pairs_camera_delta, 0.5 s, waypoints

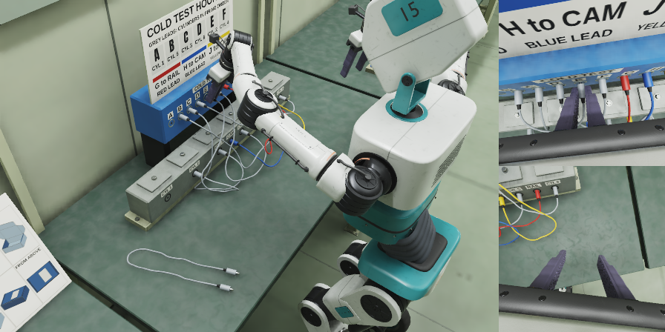R 357 -336 1611, -17 57 81, 81 -39 44, 64. L -125 -230 1540, -37 50 78, 56 -56 62, 14. Base. Camera 1103, 1 -73 -68

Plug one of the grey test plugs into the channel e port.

R: position x=-1 y=+0 z=+1 rotation rx=-0.1 ry=+0.1 rz=-0.1 grip=+1 | L: position x=-8 y=-4 z=+6 rotation rx=+0.6 ry=-0.3 rz=+0.5 grip=-14 | base forward=+0 left=+0 turn_left=+0.0
